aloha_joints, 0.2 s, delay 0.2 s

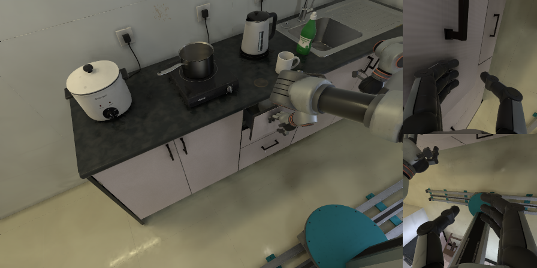R joints 60 44 -88 108 -106 59 -28, 420 -102 888, 0 37 -93, 0 -93 -37, 40, tips 0 -30 145, 23 28 147, 0 28 147, -23 29 147. L joints 72 12 -128 75 -149 47 -72, 597 116 723, 57 0 -82, -82 0 -57, 41, tips 0 30 145, 23 -29 146, 0 -29 147, -23 -29 147. Torso joints 795. Base. Camera 98 714 1605, 58 -20 -79, -44 -89 -9
[1.261, 0.207, -2.232, 1.309, -2.594, 0.815, -1.258, 0.33, 0.000, 0.030, 0.145, 0.023, -0.029, 0.146, 0.000, -0.029, 0.147, -0.023, -0.029, 0.147, 1.052, 0.775, -1.538, 1.887, -1.853, 1.032, -0.483, 0.32, 0.000, -0.030, 0.145, 0.023, 0.028, 0.147, 0.000, 0.028, 0.147, -0.023, 0.029, 0.147, 0.795, 0.000, 0.000, 0.000]

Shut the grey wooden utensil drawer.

[1.251, 0.170, -2.239, 1.178, -2.587, 0.744, -1.286, 0.34, 0.000, 0.030, 0.145, 0.023, -0.031, 0.146, 0.000, -0.031, 0.147, -0.023, -0.029, 0.146, 1.051, 0.774, -1.539, 1.884, -1.853, 1.030, -0.485, 0.32, 0.000, -0.030, 0.145, 0.023, 0.028, 0.147, 0.000, 0.028, 0.147, -0.023, 0.028, 0.147, 0.795, 0.000, 0.000, 0.000]
